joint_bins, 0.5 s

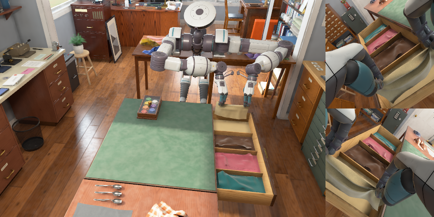R joints 127 9 -98 116 51 -90 102, 597 210 866, 3 0 -100, 99 12 3, 0, tips 22 53 151, 25 71 154, 6 66 152. L joints 115 90 -88 133 57 -57 49, 593 379 870, 4 0 -100, -100 9 -4, 0, tips 20 -54 151, 25 -70 154, 5 -65 153. Torso joints 327. Base. Camera 2216 18 1849, -83 -12 -55, -15 99 0

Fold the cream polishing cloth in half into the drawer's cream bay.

122 126 121 126 119 131 132 0 128 128 128 128 128 128 128 128 128 120 127 120 127 113 137 136 0 128 128 128 128 128 128 128 128 128 127 128 128 128
